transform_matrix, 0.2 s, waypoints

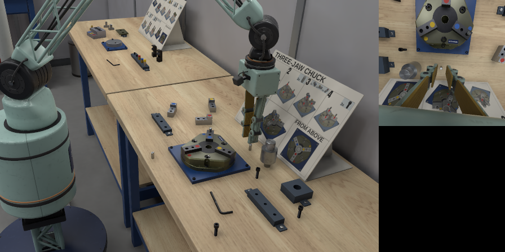R 684 -430 67, 0 0 -100, 6 100 0, 30. Base. Camera 53 -1352 717, 35 79 -50, 92 -39 3
matrix: -0.998 0.063 -0.004 0.684 0.063 0.998 0.004 -0.430 0.004 0.004 -1.000 0.067; gripper: 0.030
base: 0.000 0.000 0.000

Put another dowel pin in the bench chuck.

matrix: -1.000 -0.009 0.001 0.689 -0.009 1.000 -0.003 -0.432 -0.001 -0.003 -1.000 0.056
